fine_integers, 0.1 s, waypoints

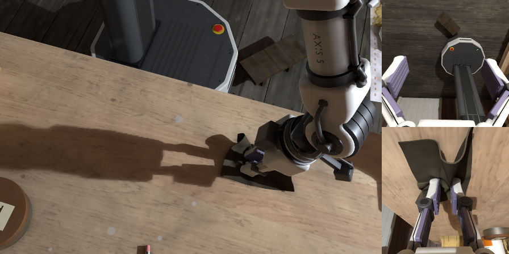R 415 -609 900, -38 0 -93, 0 -100 0, 14. L 680 247 1250, 0 0 -100, 0 -100 0, 96. Camera 392 -875 1558, -13 41 -90, 95 30 0
41468,-60928,90022,30802,20,-6030,1420,68024,24696,124970,-31382,-4,20,9600

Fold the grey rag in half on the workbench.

41486,-60891,90041,30848,-57,-6140,2417,68021,24707,124974,-31395,-6,2,9600
